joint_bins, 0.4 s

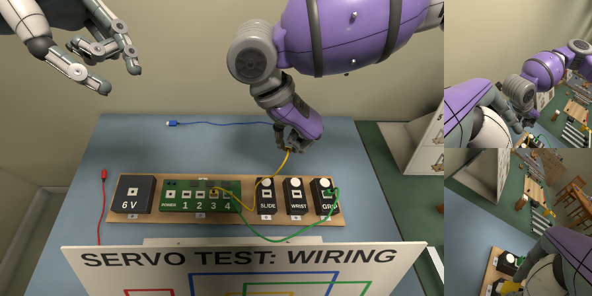R joints 124 25 -118 112 -76 101 6, 364 -143 971, -11 3 -99, -28 -96 0, 5, tips 16 33 124, 15 62 125, 7 45 63, -10 43 56. L joints 92 79 -55 127 139 -57 20, 315 113 1199, -53 -63 -57, -77 64 0, 11, tips 15 -28 125, 16 -65 126, 6 -44 74, -10 -40 66. Torso joints 467. Base. Head 0 59. Camera 137 0 1340, 52 0 -86, 0 -100 0

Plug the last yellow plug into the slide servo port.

113 120 135 118 149 137 90 0 128 128 128 128 128 128 128 127 129 128 127 129 128 128 128 128 128 128 128 29 128 128 128 128 128 128 128 128 128 128 128 128 128 128 128 128 128 128
